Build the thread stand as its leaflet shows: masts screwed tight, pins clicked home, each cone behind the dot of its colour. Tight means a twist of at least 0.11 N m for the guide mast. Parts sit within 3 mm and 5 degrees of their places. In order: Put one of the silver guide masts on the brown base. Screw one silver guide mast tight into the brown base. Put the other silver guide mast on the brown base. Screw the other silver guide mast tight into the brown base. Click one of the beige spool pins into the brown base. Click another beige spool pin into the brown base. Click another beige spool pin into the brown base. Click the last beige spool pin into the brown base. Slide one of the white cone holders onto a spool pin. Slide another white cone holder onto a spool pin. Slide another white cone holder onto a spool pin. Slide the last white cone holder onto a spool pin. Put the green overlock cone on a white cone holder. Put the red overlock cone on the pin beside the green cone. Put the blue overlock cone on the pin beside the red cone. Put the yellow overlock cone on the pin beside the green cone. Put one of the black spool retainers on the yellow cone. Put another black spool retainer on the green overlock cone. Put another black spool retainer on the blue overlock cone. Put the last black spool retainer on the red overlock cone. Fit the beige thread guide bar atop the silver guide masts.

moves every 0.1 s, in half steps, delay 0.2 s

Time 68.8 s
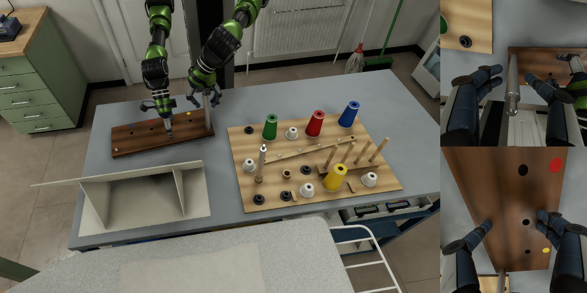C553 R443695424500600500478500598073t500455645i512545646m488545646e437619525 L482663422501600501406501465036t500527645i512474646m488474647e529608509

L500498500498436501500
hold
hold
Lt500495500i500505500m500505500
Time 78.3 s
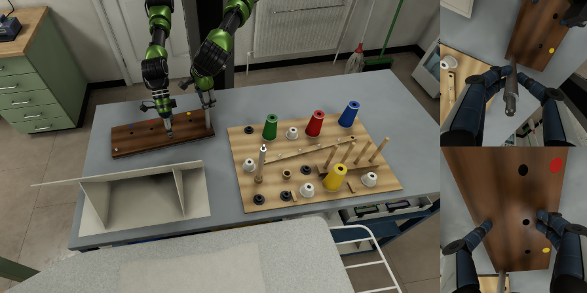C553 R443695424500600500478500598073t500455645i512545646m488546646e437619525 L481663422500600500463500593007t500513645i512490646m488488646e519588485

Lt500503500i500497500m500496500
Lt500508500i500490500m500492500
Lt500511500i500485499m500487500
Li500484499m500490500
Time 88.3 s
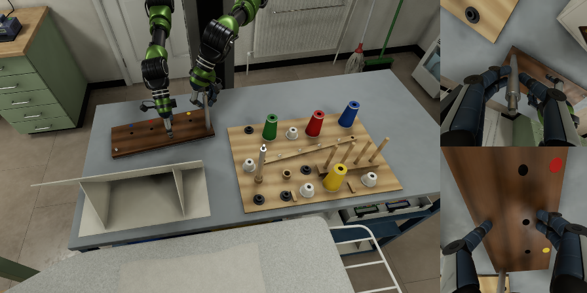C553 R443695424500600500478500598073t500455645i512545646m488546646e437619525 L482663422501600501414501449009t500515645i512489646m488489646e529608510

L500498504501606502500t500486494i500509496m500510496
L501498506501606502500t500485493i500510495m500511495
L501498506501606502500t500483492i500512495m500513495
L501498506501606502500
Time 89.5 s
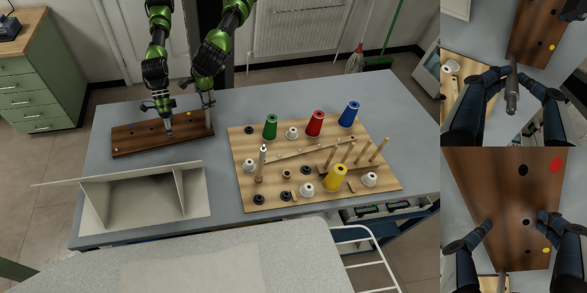C553 R443695424500600500478500598073t500455645i512545646m488546646e437619525 L482663422500600500464500593007t500513644i512489646m488489646e519587484

L502498504500500500500t500505500i500497500m500497500
Lt500511501i500488500m500487500
Li500486500m500486500
L502500499t500507501i500487500m500490500
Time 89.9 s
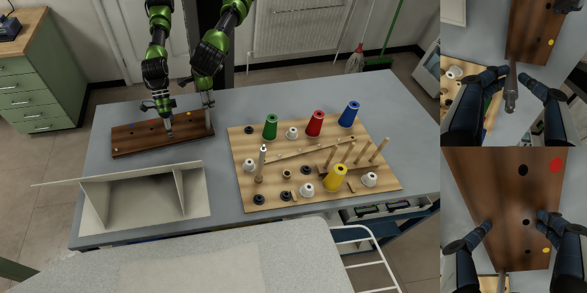C553 R443695424500600500478500598073t500455645i512545646m488546646e437619525 L482663423500600501467500594020t500520644i512482646m488483647e519587484

Li500496500m500497500
L502500499500492500500
L500498500500460500500t500501500i500502500
L500500500500422500500i500502500
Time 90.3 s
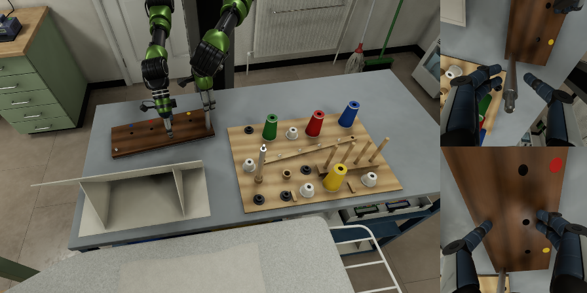C553 R443695424500600500478500598073t500455645i512545646m488546646e437619525 L482663423500600500466500594036t500526645i512472646m488474647e519587484

L500500500500392500500
L500500500500380500500
L500498500498378501500
L498498501498376501500
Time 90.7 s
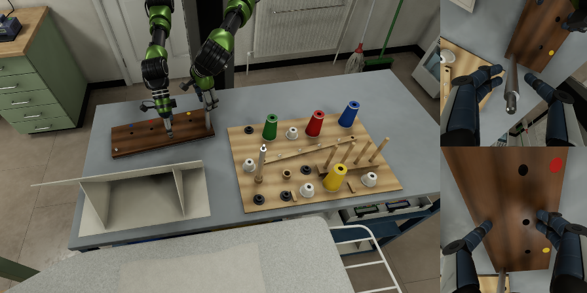C553 R443695424500600500478500598073t500455645i512545646m488546646e437619525 L482663422501600500424500565036t500527645i512474646m488474647e524595491

L499498503498376501500
L501498502501376502500
L500498500500378500500
L500498500498378501500
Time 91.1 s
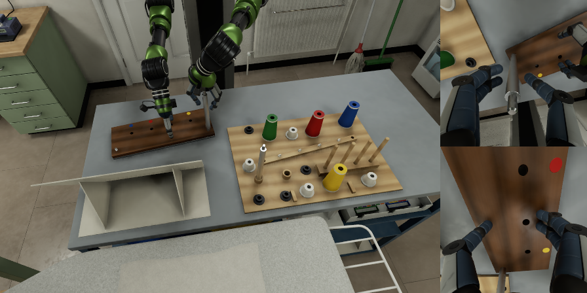C553 R443695424500600500478500598073t500455645i512545646m488546646e437619525 L482663422501600501400501509036t500527645i512474646m488474647e528605503

L500500500498376501500
L502502499498382501500
L500500500498416501500
hold
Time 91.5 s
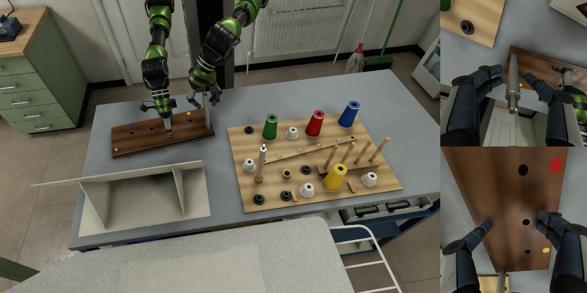C553 R443695424500600500478500598073t500455645i512545646m488545646e437619525 L482663422500600501419501442036t500527645i512474646m488474647e529610512

hold
Lt500496500i500504500m500504500
Lt500495500m500505500
Li500504500m500505500
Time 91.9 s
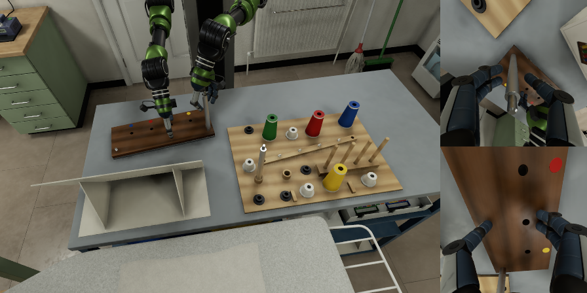C553 R443695424500600500478500598073t500455645i512545646m488545646e437619525 L482663422500600501438500422034t500526645i512475646m488475647e528610514

Lt500495500i500504500m500505500
Lt500495500i500504500m500505500
Lt500495500i500504500m500505500
Lt500495500i500504500m500505500
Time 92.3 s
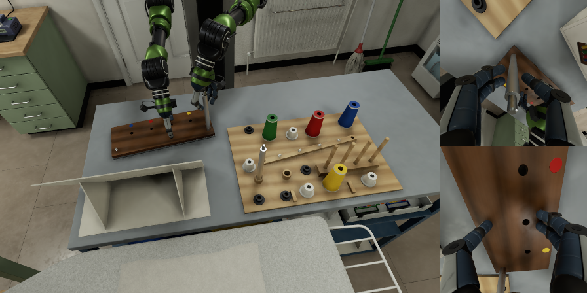C553 R443695424500600500478500598073t500455645i512545646m488545646e437619525 L482663422500600501438500422022t500520645i512480646m488481647e528610514

L500500500500498500500t500495500i500504500m500505500
Lt500495500i500504500m500505500
Lt500501500i500504500m500505500
Lt500501500i500504500m500501500
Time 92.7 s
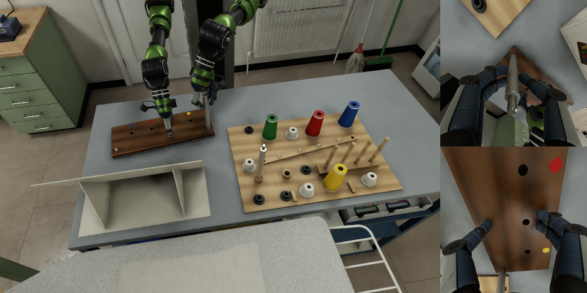C553 R443695424500600500478500598073t500455645i512545646m488545646e437619525 L482663421500600501438500421013t500515646i512484646m488486647e528610514

Li500504501
L501500502500506500500i500505500
L501500502500534500500t500496499i500502499m500504499
L501500502500566500500t500487495i500508496m500511496
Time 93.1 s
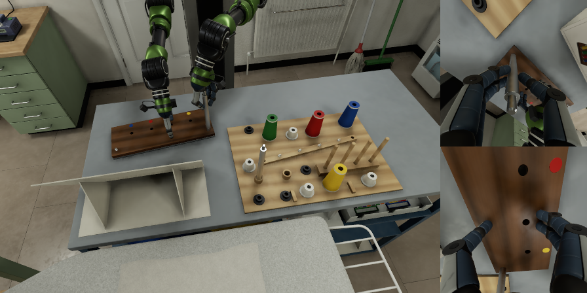C553 R443695424500600500478500598073t500455645i512545646m488545646e437619525 L482663422500600501437501422011t500516646i512488647m488487647e528610514

L501498502500592500500t500479490i500514493m500516493
L500498504501602502500t500483492i500512495m500513495
L500498504499606503500t500483492m500513494
L502498504499608503500t500481490i500513494m500514493
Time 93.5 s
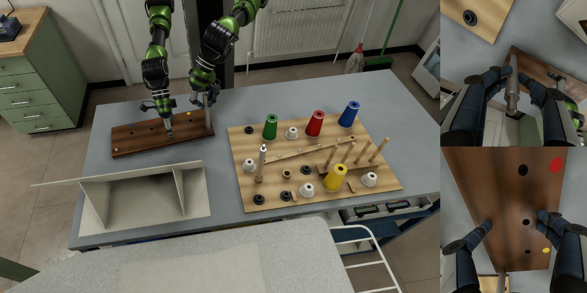C553 R443695424500600500478500598073t500455645i512545646m488546646e437619525 L482663422501600501408501462007t500514645i512490646m488490646e529608510

L502498504501608502500t500479489i500515493m500516492
L502496504501606502500t500482491i500513494m500514494
L502496504501606502500t500481490m500515493
L502496504501606502500t500480490i500514494
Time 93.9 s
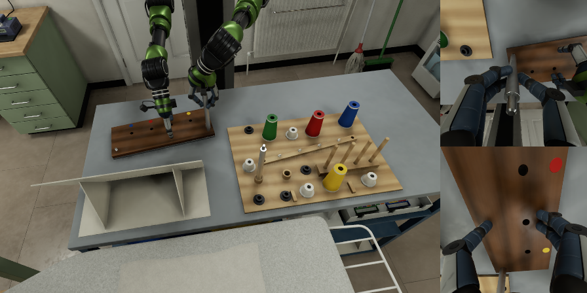C553 R443695424500600500478500598073t500455645i512545646m488546646e437619525 L482663422500600500402501522006t500513644i512490646m488490646e527603501

L502498505502606499500t500482491i500513494m500514494
L502498505502606499500t500480490i500514494m500516493
L502496505502606499500t500482491i500513494m500514494
L502496505503600501500t500486494i500509496m500510496
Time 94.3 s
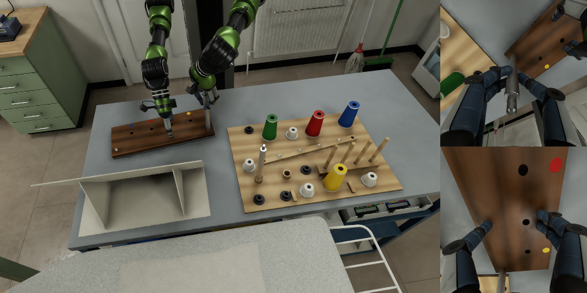C553 R443695424500600500478500598073t500455645i512545646m488546646e437619525 L482663422501600500427501568006t500513644i512490646m488490646e523595491

L502496505503572501500
Lm500511495
L502496504500514500500i500510496
Lt500485493i500513495m500514494
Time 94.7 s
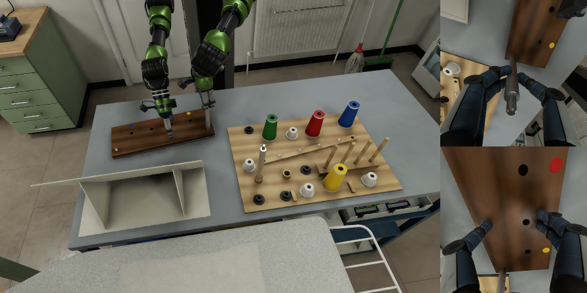C553 R443695424500600500478500598073t500455645i512545646m488546646e437619525 L482663422500600500465500594006t500513644i512489646m488490646e519587484

Lt500483491i500514494m500515493
Lt500480490i500516493m500517492
Lt500490496i500508497m500509497
L502496504t500501500i500500501m500500501
Lt500502500i500498500m500498500
Lt500503500i500497500m500497500
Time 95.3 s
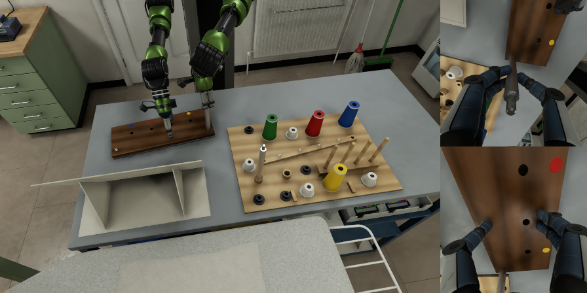C553 R443695424500600500478500598073t500455645i512545646m488546646e437619525 L482663422500600500467500594006t500513644i512489646m488489646e519587484

Lt500503500i500497499m500497499
Lt500508500i500492499m500491499
Lt500510501i500487500m500486500
Lt500509501i500487500m500488500
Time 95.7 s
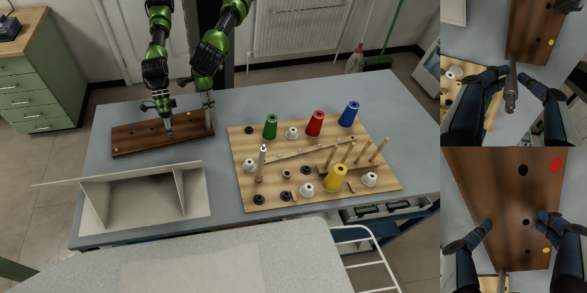C553 R443695424500600500478500598073t500455645i512545646m488546646e437619525 L482663423500600500466500594014t500516644i512485646m488485646e519587484

Li500494501m500494501
Lt500503500m500499500
L500500500500478500500
L500500500500442500500t500501500i500501500
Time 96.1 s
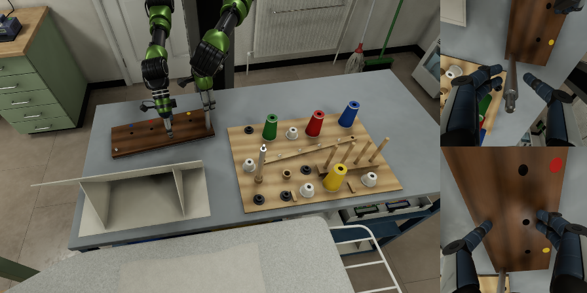C553 R443695424500600500478500598073t500455645i512545646m488546646e437619525 L482663423500600500466500594036t500526645i512473647m488474647e519587484

L502500499500406500500
L502500499500386500500
L500500500500378500500
L498500501500376500500
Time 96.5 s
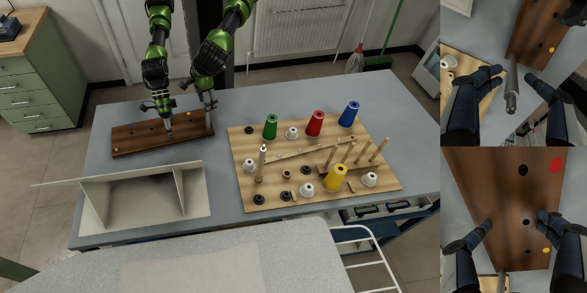C553 R443695424500600500478500598073t500455645i512545646m488546646e437619525 L482663422501600500437500578036t500527645i512474647m488474647e523594490

L498498501498376501500
L500498500498376501500
L501498502498376501500
L500498500498376501500
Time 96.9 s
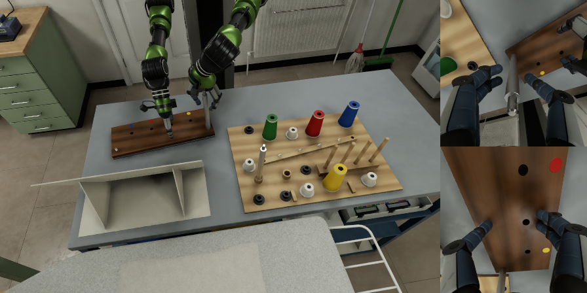C553 R443695424500600500478500598073t500455645i512545646m488546646e437619525 L482663422501600501402501518036t500527645i512474647m488474647e527604501

L500498500498376501500
L502500499498376501500
L500500500498398501500
L500500500498436501500
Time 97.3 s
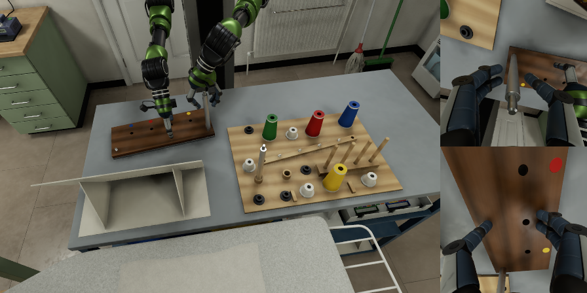C553 R443695424500600500478500598073t500455645i512545646m488546646e437619525 L482663422501600501419501442036t500527645i512474647m488474647e529609511

hold
hold
Lt500495500i500505500m500505500
hold
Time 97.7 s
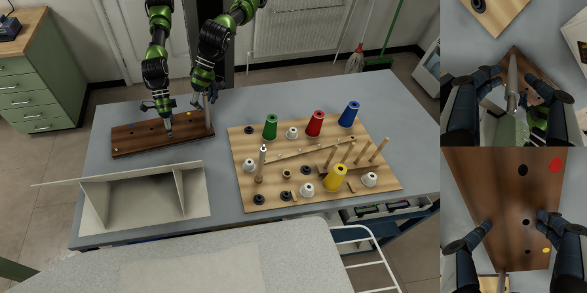C553 R443695424500600500478500598073t500455645i512545646m488545646e437619525 L482663421500600501438500421036t500527645i512474647m488474647e528610513

Lt500495500i500505500m500505500
Lt500495500i500505500m500505500
Lt500495500i500505500m500505500
Lt500495500i500505500m500505500
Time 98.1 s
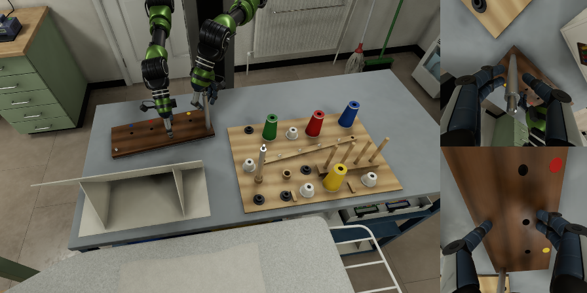C553 R443695424500600500478500598073t500455645i512545646m488545646e437619525 L482663421500600501438501421025t500521645i512479647m488480647e528610514

Lt500495500i500505500m500505500
Lt500495500i500505500m500505500
Lt500495500i500505500m500505500
Lt500501500i500505500m500505500
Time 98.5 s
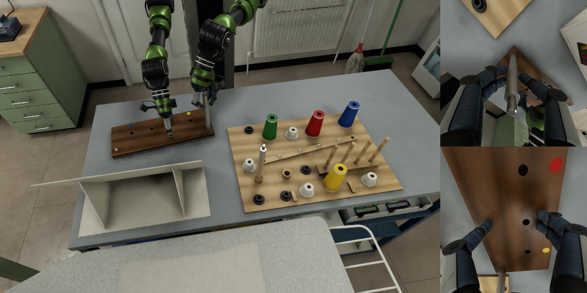C553 R443695424500600500478500598073t500455645i512545646m488545646e437619525 L482663421500600501438501421013t500515645i512485647m488485647e528610514

Lt500501500i500505500m500501500
Lt500499499i500501499m500501499
Lt500489496i500506497m500507497
Lt500481492i500511495m500513495
L500498500m500513495
Lm500513495
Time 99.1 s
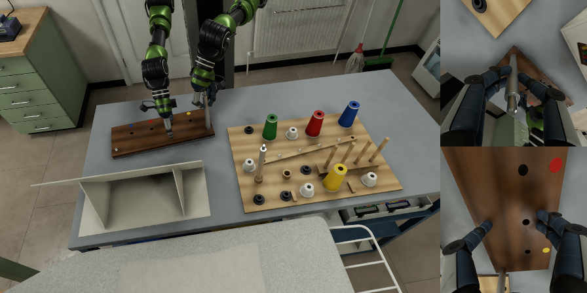C553 R443695424500600500478500598073t500455645i512545646m488546646e437619525 L482663421500600501438501421007t500513645i512490646m488488646e528610513

L501498502500518500500i500510496
L502498504500550500500
L500498504500580500500
L500498504498598501500t500483492i500511495m500514494
L500498504499606503500t500481491i500512495m500515494
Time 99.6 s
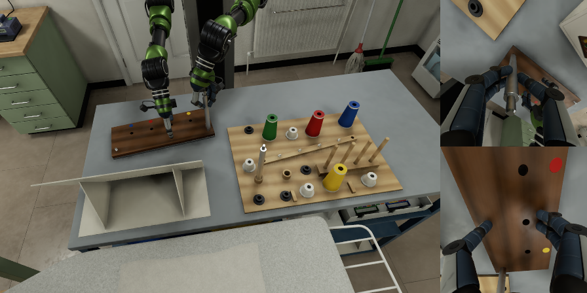C553 R443695424500600500478500598073t500455645i512545646m488546646e437619525 L482663421501600501423501436006t500513645i512490646m488488646e529609512

L501496506501608502500t500479489i500514493m500517492
L501496506501608502500t500478489i500515493m500518492
L502498505501608502500
L503496507501606502500m500517492
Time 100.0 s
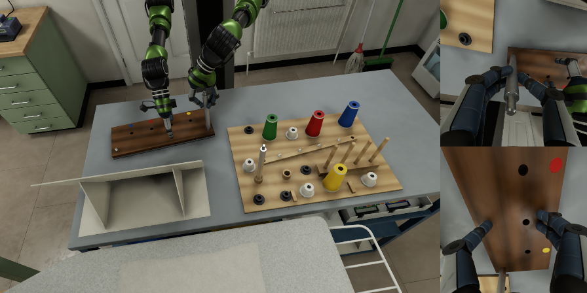C553 R443695424500600500478500598073t500455645i512545646m488546646e437619525 L481663422501600500400501499006t500513645i512491646m488489646e528606505

L503496507503606501500
L503496507503606501500
L505496506502608499500
L505496506502608499500
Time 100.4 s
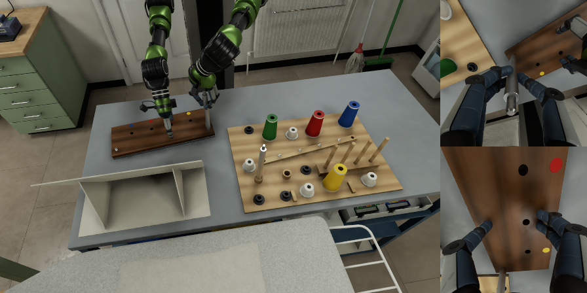C553 R443695424500600500478500598073t500455645i512545646m488546646e437619525 L481663422500600500413500549006t500513645i512491646m488489646e525599495

L505496506502608499500
L505496506503588501500
L504496505503556501500
hold
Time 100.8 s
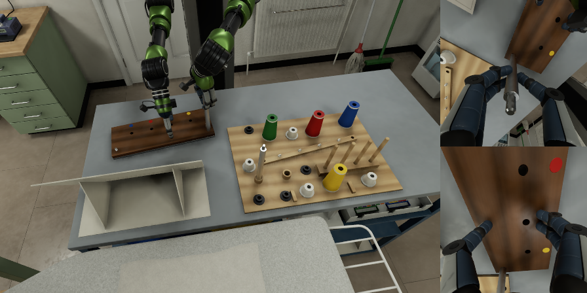C553 R443695424500600500478500598073t500455645i512545646m488546646e437619525 L482663422500600500456500590005t500512645i512489646m488490646e520589486

hold
hold
Li500518492m500515493
Lt500484492i500514494m500512495
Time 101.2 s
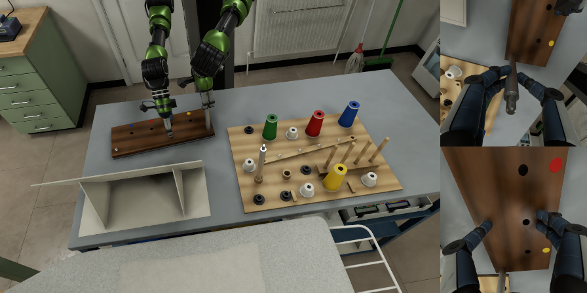C553 R443695424500600500478500598073t500455645i512545646m488546646e437619525 L482663422500600500466500594006t500512645i512489646m488490646e519587484

Lt500495498i500505499m500504499
Lt500501500i500499500m500499500
Lt500502500i500498500m500498500
Lt500503500i500498500m500497500
Lt500504500i500497500m500496500
Lt500512500i500488499m500486500
Li500486499
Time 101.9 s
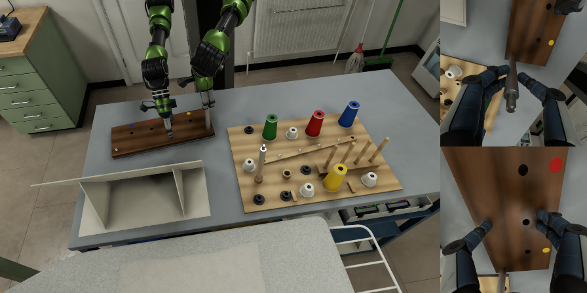C553 R443695424500600500478500598073t500455645i512545646m488546646e437619525 L482663422500600501466499594013t500516645i512485647m488486646e519587484

Li500490499
Li500497500m500496500
L501498502500494500500
L500500500499462498500
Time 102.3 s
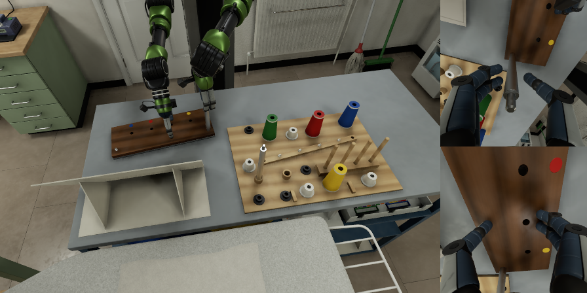C553 R443695424500600500478500598073t500455645i512545646m488546646e437619525 L482663423500600501466499594036t500526645i512473646m488474646e519587484

L500500500499424498500
L500500500500392500500
L501498502498380501500
L501498502499376503500
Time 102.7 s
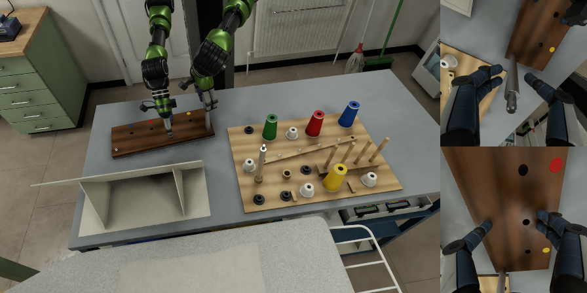C553 R443695424500600500478500598073t500455645i512545646m488546646e437619525 L482663422501600500430501572036t500527645i512474646m488474646e522592488

L499498503498376501500
L498500501501376502500
L498500501500378500500
L500500500498378501500
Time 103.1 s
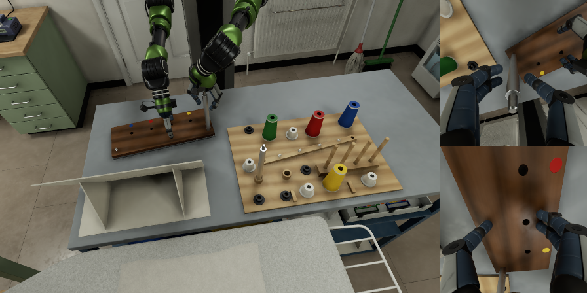C553 R443695424500600500478500598073t500455645i512545646m488546646e437619525 L482663422501600501400501509036t500527645i512474646m488474646e527603500

L500498500498378501500
L502498499498376501500
L502498499498382501500
L500500500498416501500
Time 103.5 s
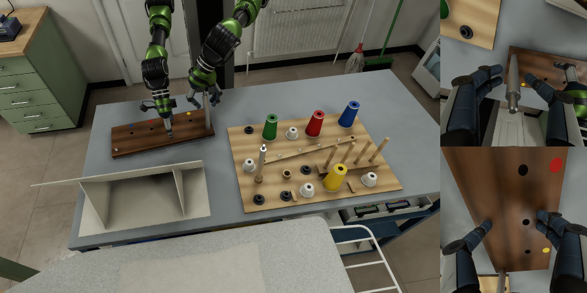C553 R443695424500600500478500598073t500455645i512545646m488545646e437619525 L482663422500600501419501442036t500527645i512474646m488474646e529609510

L497498499498454501500
L498500501
Lt500497500i500504500m500504500
Lt500496500m500505500
